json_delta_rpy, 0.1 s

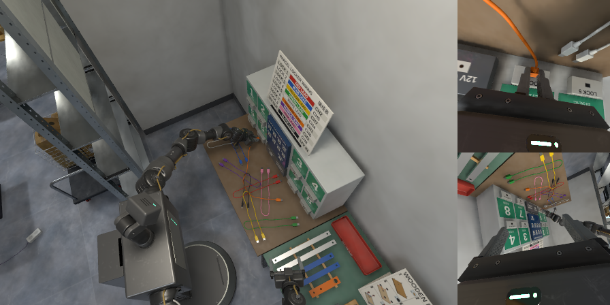R 540 -171 320, 18 80 -57, -98 22 0, 110. L 660 619 62, 68 12 -73, -16 99 1, 15. Base. Camera 378 -339 1643, 5 50 -86, 96 -26 -10

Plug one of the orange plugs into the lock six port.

{"left": {"position": {"x": 1.5, "y": 0.3, "z": 0.0}, "grip": 0.00}}
